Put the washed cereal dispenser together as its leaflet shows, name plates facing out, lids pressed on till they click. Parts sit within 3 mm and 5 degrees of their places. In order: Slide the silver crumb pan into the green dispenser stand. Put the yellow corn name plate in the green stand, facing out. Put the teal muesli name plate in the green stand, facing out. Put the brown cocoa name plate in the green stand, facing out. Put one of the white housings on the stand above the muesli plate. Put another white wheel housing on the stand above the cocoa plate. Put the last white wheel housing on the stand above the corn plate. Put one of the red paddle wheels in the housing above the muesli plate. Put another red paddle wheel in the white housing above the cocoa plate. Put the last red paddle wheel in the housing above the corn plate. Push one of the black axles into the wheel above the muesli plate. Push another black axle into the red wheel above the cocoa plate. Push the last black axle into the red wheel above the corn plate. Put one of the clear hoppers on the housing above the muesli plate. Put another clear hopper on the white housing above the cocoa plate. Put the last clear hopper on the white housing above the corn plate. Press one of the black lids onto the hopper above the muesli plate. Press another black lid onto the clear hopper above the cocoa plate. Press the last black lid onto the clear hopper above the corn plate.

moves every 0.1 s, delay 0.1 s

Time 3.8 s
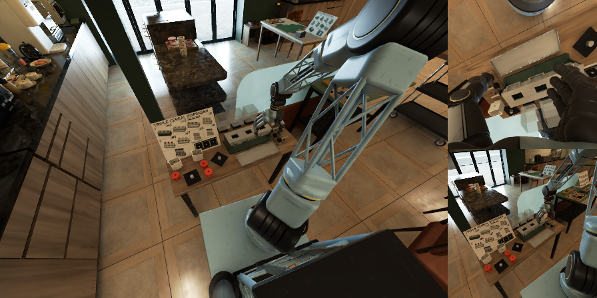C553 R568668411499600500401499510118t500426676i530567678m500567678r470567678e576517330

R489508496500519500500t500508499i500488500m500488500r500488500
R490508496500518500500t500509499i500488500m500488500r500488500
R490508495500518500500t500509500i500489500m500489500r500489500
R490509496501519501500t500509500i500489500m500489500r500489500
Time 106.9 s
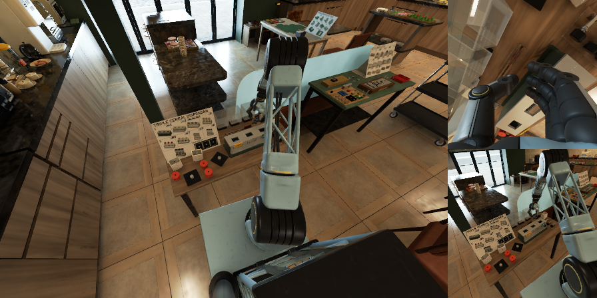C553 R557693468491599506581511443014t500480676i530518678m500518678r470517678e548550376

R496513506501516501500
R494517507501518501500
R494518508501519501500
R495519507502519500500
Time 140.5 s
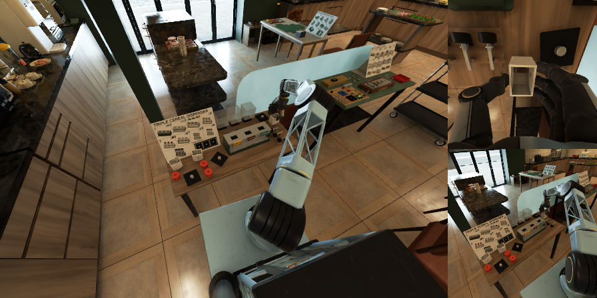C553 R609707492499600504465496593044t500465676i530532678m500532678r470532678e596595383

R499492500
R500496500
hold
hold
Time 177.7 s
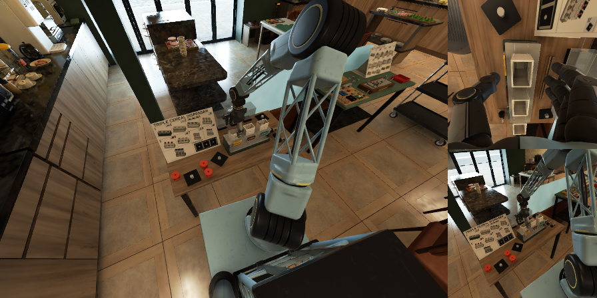C553 R519680428498600504461495592105t500435680i530580679m500563682r470577680e558528354

Ri500526486m500520496r500534481
Rt500491497i500514490r500517487
Ri500510492r500510492
hold
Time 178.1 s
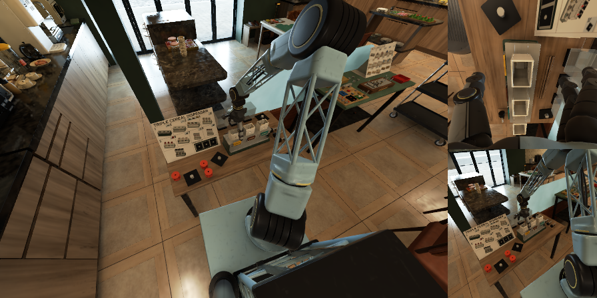C553 R519680428498600504461495592152t500409677i530619662m500589678r470622659e558528354

R495500497500499499500t500502500m500497500
R485500490501497497500t500506500i500501499m500493500
R474501482503495495500t500510500m500490500e476492494
R464501475504492493500t500510500m500489500e467490492
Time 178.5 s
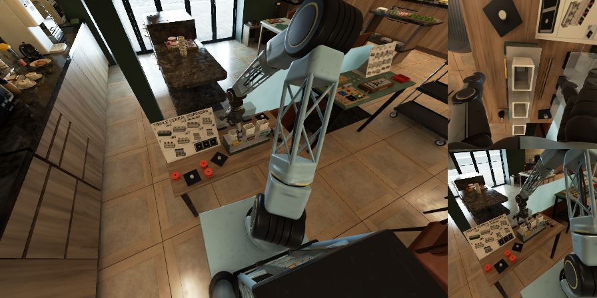C553 R515680426501600505458495591149t500412677i530624657m500584678r470625657e555527353

R460502471504491492500t500509499m500490500e467491493
R459502471505491493500t500508499m500490499e470493494
R460503472505491493500t500507499m500489499e466494493
R461504472505491493500t500507500m500489500e460495491
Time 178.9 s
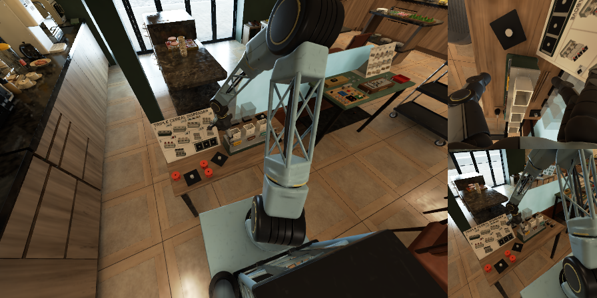C553 R500681414510599513447494585124t500423676i530625657m500570678r470625657e543523350

R461505472505491493500t500507500m500489500e458496491
R466506475505492494500t500508500m500489501e462498492
R472506479504494495500t500508500m500489500
R480505485503496496500t500509500m500489500
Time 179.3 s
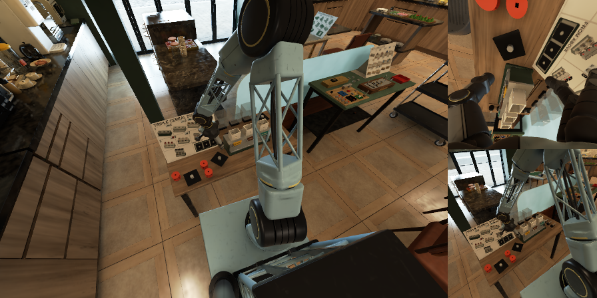C553 R485683404517596522437494577103t500431676i530625657m500557678r470625657e526522347

R485503489502497498500t500509500m500488500
R485504489502496498500t500509500m500488500
R481506485503495497500t500509500m500488500
R471509479505493496500t500510500m500488500
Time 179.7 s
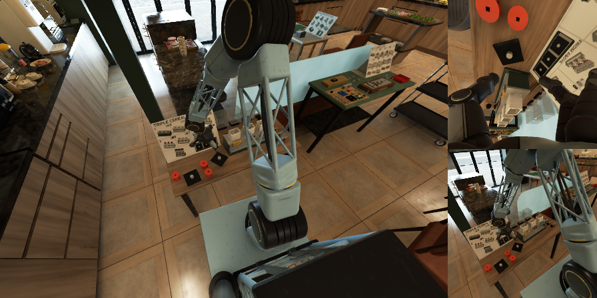C553 R477685399519595526432494573079t500441676i530625657m500543678r470625657e517522345

R464511474506492495500t500509500m500495500e461508494
R460514471507491494500t500509500m500495500e456512495
R458516469508490494500t500510500m500498500e452515494
R458517468508490494500t500511500e450518492
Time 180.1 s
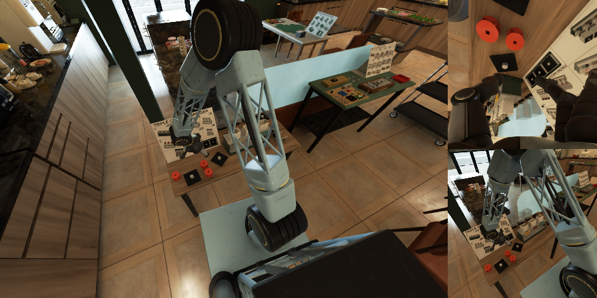C553 R462690388523590537423493564061t500451676i530625657m500535678r470625657e502525343

R458518468508490494500t500512500e450521491
R459520469508490495500t500504499i500498501m500492498r500499501e449524491
R459522469508490496500t500501500i500499500m500499500r500500501e449526489
R460523469508491496500t500502499i500501500m500501500e449529487
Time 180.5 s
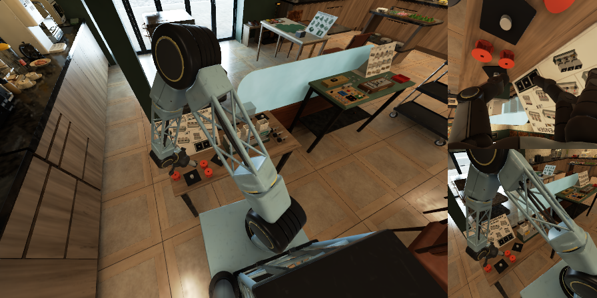C553 R445698375523583550415493551047t500461676i530623658m500530677r470624657e481534340

R460524470508491496500t500505499i500501500m500497499r500499501e450532485
R461523471508490496500t500512498i500497503m500486496r500496504e453533483
R463523472508490497500t500501500i500500501m500502500r500501499e456533481
R469521475507492498500t500500501i500501499
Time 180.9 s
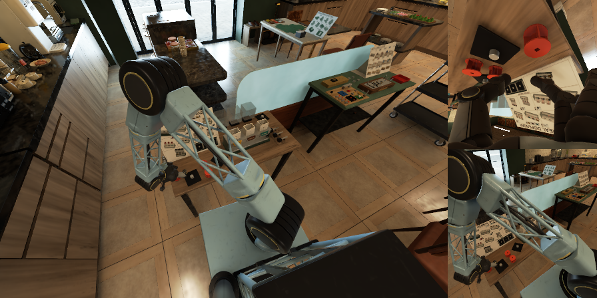C553 R428707363521575562408493539034t500467675i530623659m500524676r470622659e460547334

R475517480506494498500t500497501
R483512486504495499500m500504501
R489508491503496500500
R495504496
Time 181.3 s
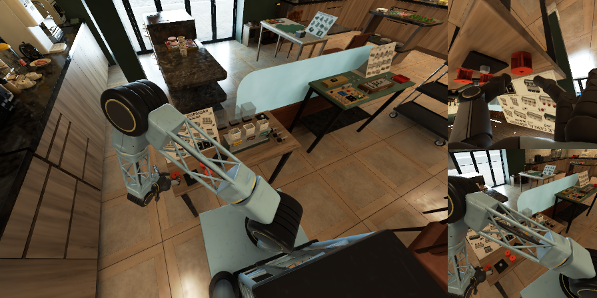C553 R418714356517570569405493530045t500465676i530625657m500533678r470625657e447558327

hold
hold
hold
hold
hold
